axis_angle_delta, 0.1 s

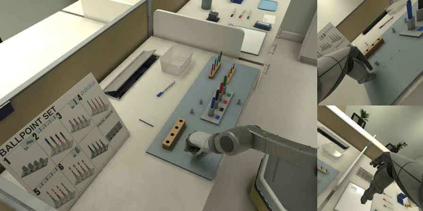R 605 -318 418, 0 0 -100, 100 0 0, 104, tips 9 -10 133, 25 112 135, 7 113 135, -11 113 131. L 545 519 43, 10 -3 -100, -96 26 -10, 4, tips 16 -36 135, 17 -65 136, 7 -47 80, -10 -44 71. Base. Camera 394 1125 865, 33 -65 -69, -89 -46 1

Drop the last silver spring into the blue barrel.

right position: 0.0 0.0 0.0
left position: -0.1 -0.1 -1.1; rotation: 0.84 -0.53 0.07 0.1; gripper: 0.0; thumb: 0.1 -0.4 0.0; index: 0.0 0.4 0.0; middle: 0.0 0.0 0.0; ring: 0.0 0.0 0.0
base: 0.0 0.0 0.0
